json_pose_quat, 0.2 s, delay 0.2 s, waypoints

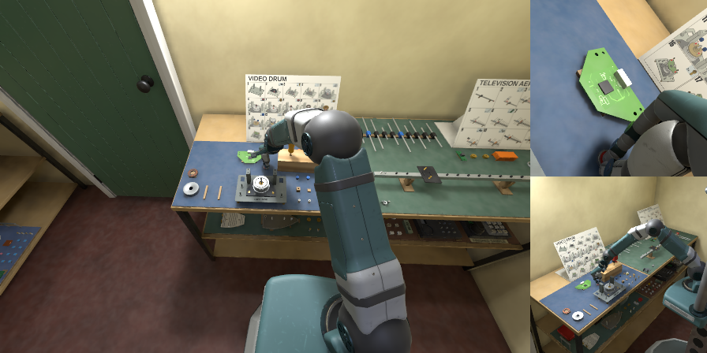R 601 286 20, -19 -9 -98, 88 44 -21, 0, tips 15 38 124, 18 49 125, 7 43 69. Base. Head 10 53. Camera 13 186 729, 59 11 -80, 18 -98 0
{"arm": {"position": [0.601, 0.286, 0.020], "rotation": [0.055, -0.524, -0.845, 0.089], "gripper": 0.000, "thumb": [0.015, 0.038, 0.124], "index": [0.018, 0.049, 0.125], "middle": [0.007, 0.043, 0.069]}, "base": [0.000, 0.000, 0.000], "head": [0.177, 0.923]}

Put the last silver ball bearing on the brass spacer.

{"arm": {"position": [0.605, 0.286, 0.018], "rotation": [0.052, -0.521, -0.847, 0.088], "thumb": [0.015, 0.042, 0.123], "index": [0.017, 0.048, 0.124]}, "base": [0.000, 0.000, -0.001], "head": [0.174, 0.923]}
